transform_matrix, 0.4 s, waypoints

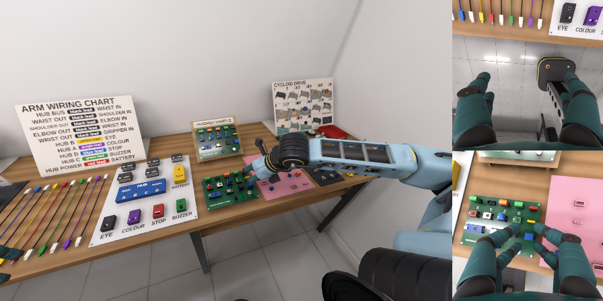R 442 -253 887, 50 10 -86, 9 -99 -7, 18, tips 19 -17 131, 19 17 131, -19 17 131, -19 -17 131. L 333 359 991, 0 0 -100, 0 -100 0, 112, tips 19 66 131, 19 -66 131, -19 -66 131, -19 66 131. Base. Camera 132 -30 1304, 72 -27 -63, -35 -94 0
right matrix: 0.864 0.086 0.496 0.442 0.041 -0.994 0.103 -0.253 0.502 -0.069 -0.862 0.887; gripper: 0.018; thumb: 0.019 -0.017 0.131; index: 0.019 0.017 0.131; middle: -0.019 0.017 0.131; ring: -0.019 -0.017 0.131
left matrix: 1.000 0.000 -0.002 0.333 0.000 -1.000 -0.001 0.359 -0.002 0.001 -1.000 0.991; gripper: 0.112; thumb: 0.019 0.066 0.131; index: 0.019 -0.066 0.131; middle: -0.019 -0.066 0.131; ring: -0.019 0.066 0.131
base: 0.000 0.000 0.000

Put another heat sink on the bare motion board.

right matrix: 0.822 0.248 0.512 0.422 0.207 -0.969 0.136 -0.325 0.530 -0.006 -0.848 0.862; gripper: 0.019; thumb: 0.019 -0.017 0.132; middle: -0.019 0.018 0.131; ring: -0.019 -0.018 0.132
left matrix: 1.000 0.000 -0.003 0.333 0.000 -1.000 0.000 0.359 -0.003 0.000 -1.000 0.991
